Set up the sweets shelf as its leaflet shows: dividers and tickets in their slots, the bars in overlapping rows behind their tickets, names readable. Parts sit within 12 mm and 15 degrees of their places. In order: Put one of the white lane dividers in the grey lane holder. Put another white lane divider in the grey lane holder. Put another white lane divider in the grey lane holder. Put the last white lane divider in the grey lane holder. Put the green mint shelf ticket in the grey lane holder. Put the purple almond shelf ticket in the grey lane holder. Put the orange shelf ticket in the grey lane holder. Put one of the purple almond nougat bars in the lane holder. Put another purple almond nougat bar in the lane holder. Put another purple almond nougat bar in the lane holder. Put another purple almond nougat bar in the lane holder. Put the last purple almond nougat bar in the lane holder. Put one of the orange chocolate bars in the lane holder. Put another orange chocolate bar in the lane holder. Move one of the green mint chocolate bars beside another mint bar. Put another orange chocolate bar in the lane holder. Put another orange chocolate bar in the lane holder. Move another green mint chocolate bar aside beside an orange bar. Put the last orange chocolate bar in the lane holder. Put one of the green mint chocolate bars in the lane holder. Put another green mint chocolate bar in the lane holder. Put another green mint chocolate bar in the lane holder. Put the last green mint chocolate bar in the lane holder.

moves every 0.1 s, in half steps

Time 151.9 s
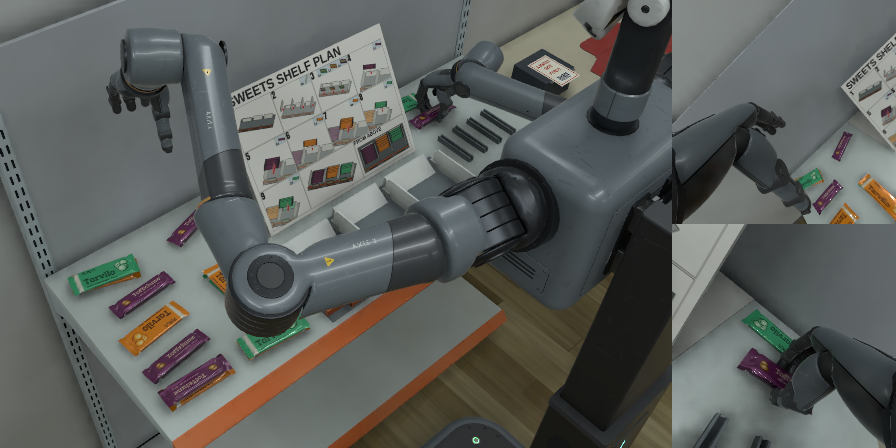C547 R567791624497600503435496576029t516524623i525569625m506569624r487540562e645738542 L435695491498600501550502413096t517513622i529394623m506393625r482393621e484679395

Rm500493498r500500497
R500488500
R500470500r500501497
R499448498
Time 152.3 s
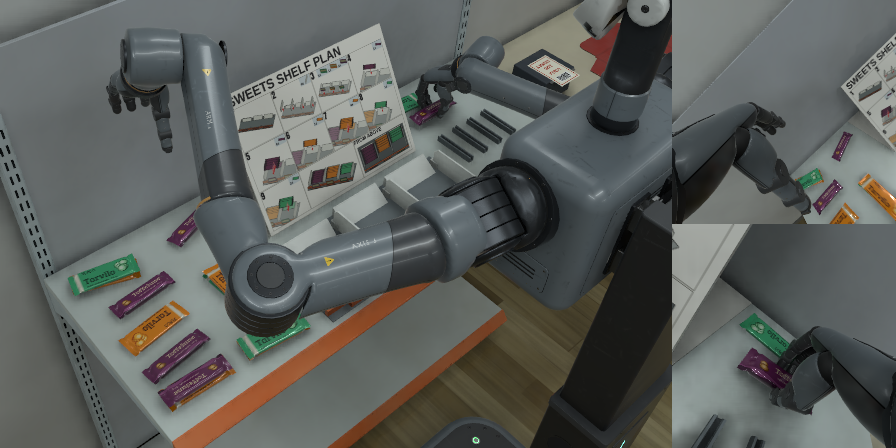C547 R567787624497600503435496576029t517524623i526569625m506569624r487541558e645737542 L435695491498600501550502413096t517513622i529394623m506393625r482393621e484679395

R499428496e519484513
R504422473505500503500r500501499
R508428434509500508500
R513442399512500511500
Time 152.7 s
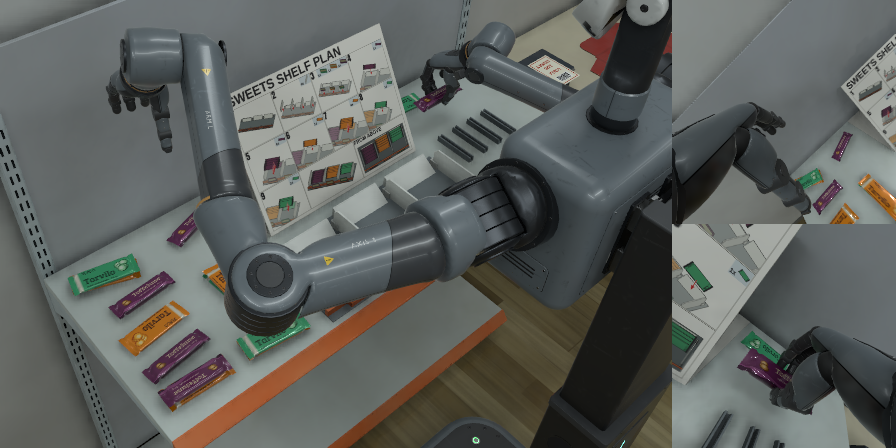C547 R568771615493599508435489575029t517524623i526569625m506569624r487542557e653737540 L434696491498600501550502413096t517513622i529394623m506393625r482393621e484679395

R515454379516500513500
R503466374517500515500
R484472376514498514500
R461480382512498511500
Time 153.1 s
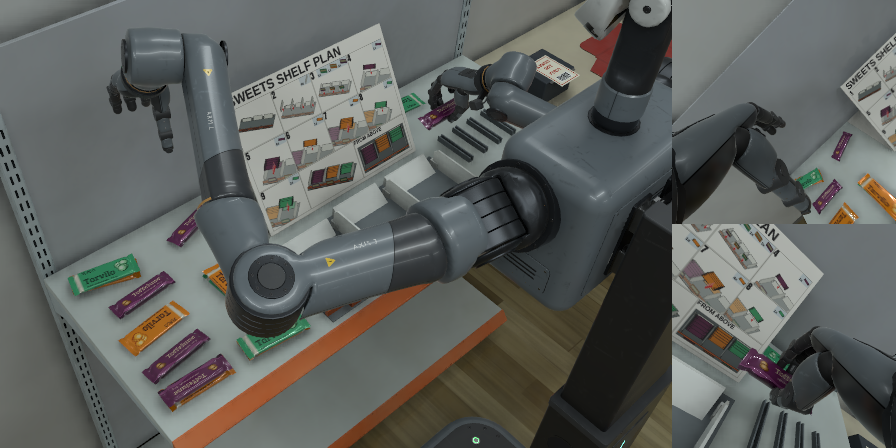C547 R567764589483596520437474573029t517524623i526569625m506569624r487542557e664743522 L435695490498600501550502413096t517513622i529394623m506393625r482393621e484679395

R443492389510500510500
R430504395510500510500
R421512402509500508500
R416514406506500508500
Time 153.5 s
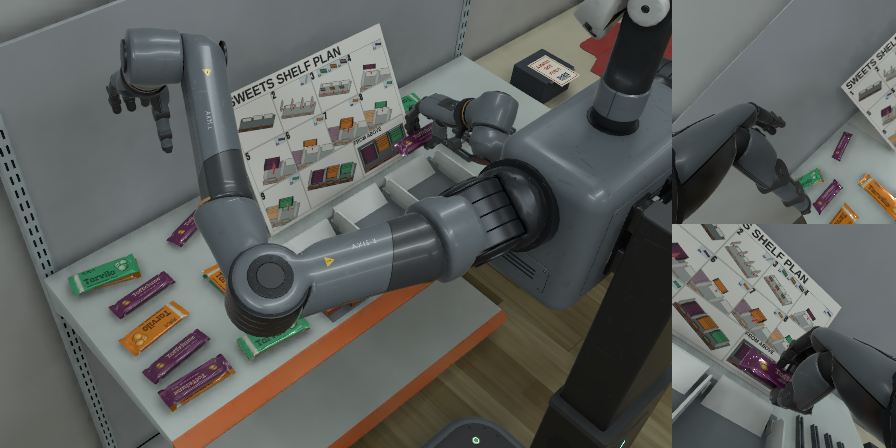C547 R551765567477593528439464571029t517524623i526569625m506569624r487542557e657749508 L435695491498600501550502413096t517513622i529394623m506393625r482393621e484679395

R413514408505500506500e443520464
R411512410507498505500e440516471
R407514411507498505500e442510498
R404516410505498506500e440504531
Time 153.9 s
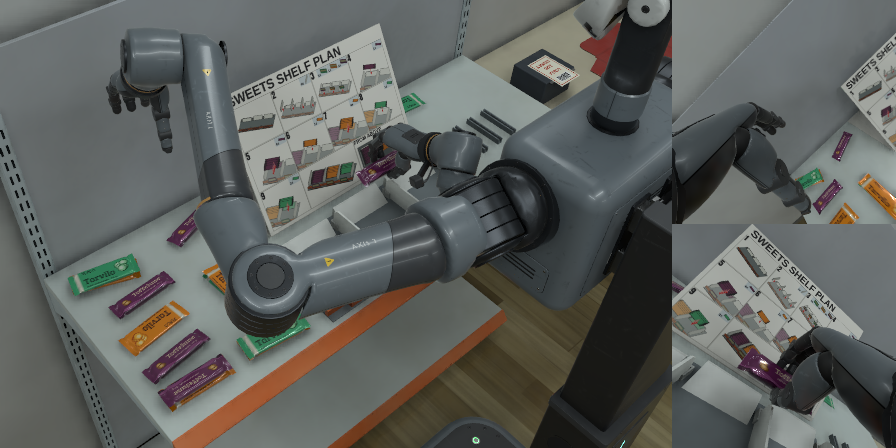C547 R531768547473591532440458569029t517524623i526569625m506569624r487542557e644753503 L435695490497600501550502413096t517513622i529394623m506393625r482393621e484679395

R404518413505500506500e432498555
R407518414505500506500e419492568
R409516414505498506500e411488552
R414516420505498506500e412488509
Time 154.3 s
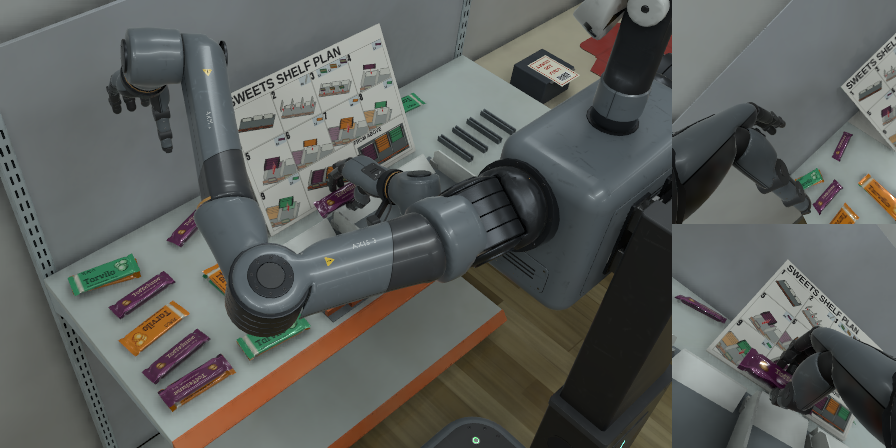C547 R510771528469588536442452566029t517524623i526569625m506569624r487542557e626751514 L435695491497600501550502413096t517513622i529394623m506393625r482393621e484679394

R421514428504500505500e417488477
R434514440504500505500e432490473
R454512460505498506500
R475508479505498506500
